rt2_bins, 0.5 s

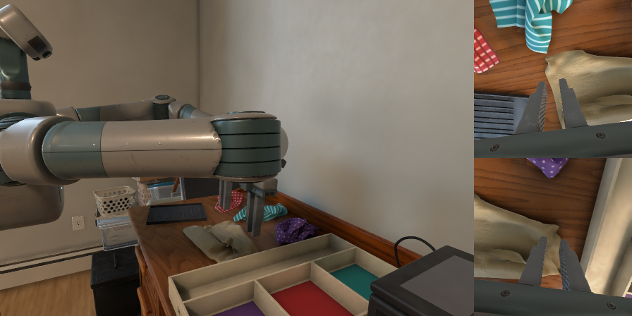R 589 -277 77, -6 1 -100, -8 -100 -1, 22. L 619 -54 77, -7 -1 -100, -7 -100 1, 22. Base. Camera 158 -876 423, 52 84 -18, 85 -52 2

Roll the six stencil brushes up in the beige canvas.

0 128 128 127 125 122 120 211 131 128 127 130 120 136 211 128 128 128
